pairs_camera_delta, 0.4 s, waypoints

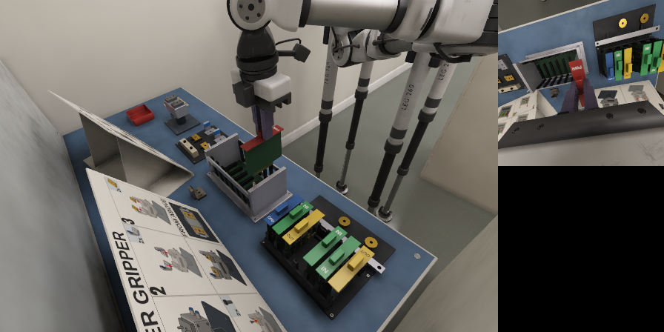R 31 -71 499, 12 72 68, 61 49 -63, 11. Base. Camera 535, -12 -72 -68

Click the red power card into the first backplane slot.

position x=-5 y=+13 z=+33 rotation rx=+0.2 ry=+0.0 rz=+0.1 grip=-11 | base forward=+0 left=+0 turn_left=+0.0
